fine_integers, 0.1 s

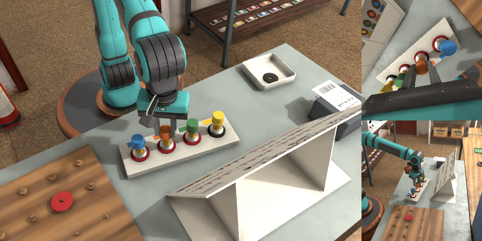R 578 -336 86, 0 0 -100, -89 -47 0, 29. Camera 866 -693 664, -36 54 -76, 83 55 -1
57803,-33632,8604,26875,-16231,0,2881

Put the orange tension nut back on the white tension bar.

57840,-33640,8366,20131,-24093,-27,8
